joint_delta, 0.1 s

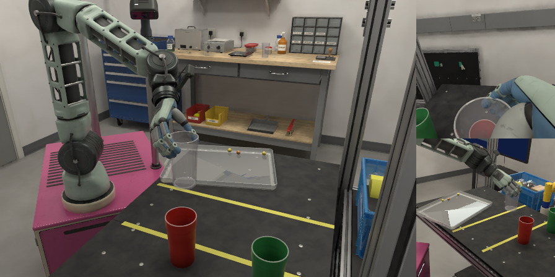R joints -73 -3 -38 117 -67 42 148, 783 154 248, 57 41 -71, 58 -81 0, 57, tips 13 5 104, 18 74 105, 3 75 105, -10 74 102, -23 71 92. Camera 1380 -33 528, -85 34 -39, 37 93 0

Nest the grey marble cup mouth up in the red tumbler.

R527529477476523451464485t500527496i499486499m500492499r501496500l500501500
